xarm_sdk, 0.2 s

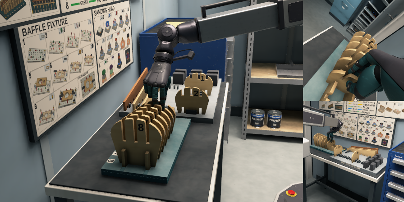R 757 231 126, 4 0 -100, 18 98 1, 15, tips 15 33 121, 24 63 123, 6 63 122, -8 29 69, -17 31 61. Base. Camera 625 1204 518, 16 -92 -36, -99 -15 -4
arm.set_servo_cartesian([757.1, 231.3, 125.8, 179.4, 2.1, 169.5])
arm.set_gripper_position(137)
arm.move_thumb(14.9, 33.1, 121.2)
arm.move_index(24.3, 63.0, 122.9)
arm.move_middle(5.9, 63.1, 122.1)
arm.move_ring(-8.2, 29.1, 69.2)
arm.move_little(-17.4, 30.7, 60.9)
base.move(0.0, 0.0, 0.0)

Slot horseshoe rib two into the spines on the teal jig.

arm.set_servo_cartesian([756.5, 230.8, 136.5, 179.4, 2.1, 169.5])
arm.set_gripper_position(140)
arm.move_thumb(15.0, 32.8, 121.3)
arm.move_index(24.3, 63.3, 122.3)
arm.move_middle(5.9, 63.3, 122.1)
arm.move_ring(-8.3, 29.7, 70.5)
arm.move_little(-17.2, 30.7, 63.1)
base.move(0.1, 0.0, 0.0)
